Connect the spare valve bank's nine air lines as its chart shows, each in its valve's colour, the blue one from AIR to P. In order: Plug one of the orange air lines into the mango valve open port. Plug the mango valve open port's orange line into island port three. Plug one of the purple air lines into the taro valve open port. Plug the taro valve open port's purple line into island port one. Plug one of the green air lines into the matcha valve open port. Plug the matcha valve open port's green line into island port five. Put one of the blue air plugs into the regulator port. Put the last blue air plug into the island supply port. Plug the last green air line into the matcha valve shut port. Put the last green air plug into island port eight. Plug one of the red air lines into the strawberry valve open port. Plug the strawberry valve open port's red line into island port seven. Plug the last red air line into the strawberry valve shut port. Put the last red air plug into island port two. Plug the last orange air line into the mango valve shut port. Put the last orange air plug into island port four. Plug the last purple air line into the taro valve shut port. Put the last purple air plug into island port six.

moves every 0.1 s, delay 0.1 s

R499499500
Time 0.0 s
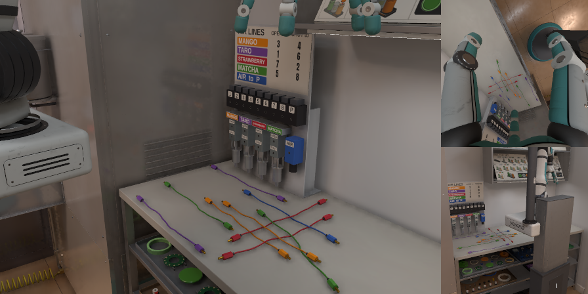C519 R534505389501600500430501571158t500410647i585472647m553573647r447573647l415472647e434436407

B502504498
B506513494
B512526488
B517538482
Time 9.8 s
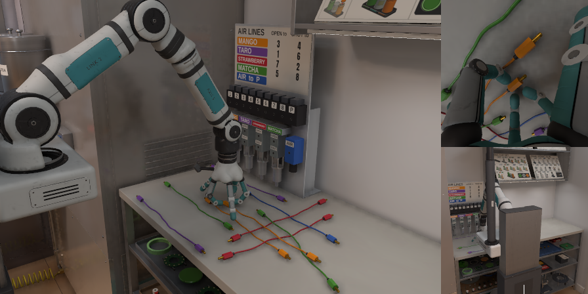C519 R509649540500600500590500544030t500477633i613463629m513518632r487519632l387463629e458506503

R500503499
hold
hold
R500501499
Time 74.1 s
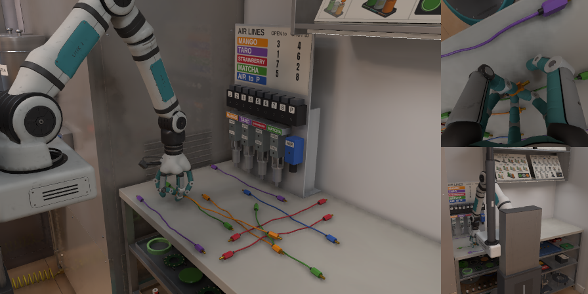C519 R467643545500600500564500577011t500494627i543486646m504515633r489515644l487496646e437491507

hold
Rr500499502l501500500
Rr500499502l502501500
Rr500498502
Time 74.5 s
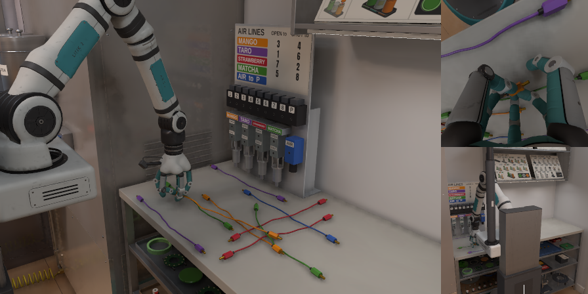C519 R467643545500600500564500577009t500494627i543486646m504515633r491513646l487495647e437491507

Rr500499501l505503498
Rl506503497
Rt500497500m500496496r500501498l507504495
Rt500488511m508506502r500501499
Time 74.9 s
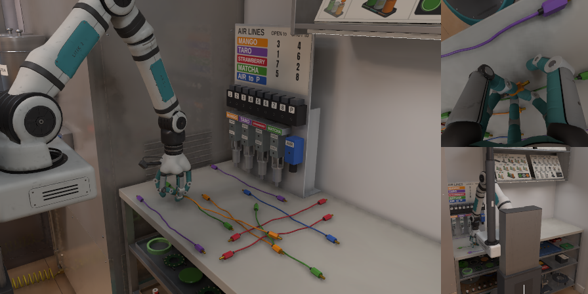C519 R467643545500600500564500577009t500494627i543486646m504515633r491513648l488496648e437491507

Rt500483514m515509508l507504495
Rt500483513m515509508l506503495
Rt500491508m508506506l501500499
Rt500498505m498498503l496498503
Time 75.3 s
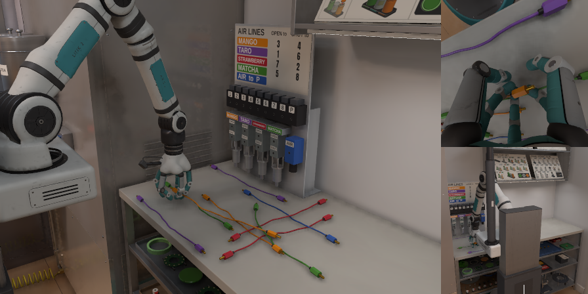C519 R467643545500600500564500577031t500476642i543486646m519523640r491514647l494499642e437491507

Rm494495502l495497504
Rl496498503
Rm497497502
Rm500500503
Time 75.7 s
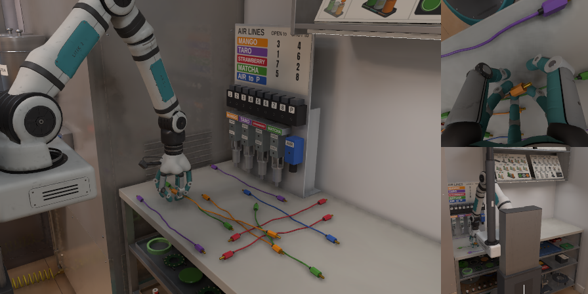C519 R467643545500600500564500577028t500475645i543486646m514520643r491514647l490497646e437491507

hold
hold
hold
R500499498501500503500
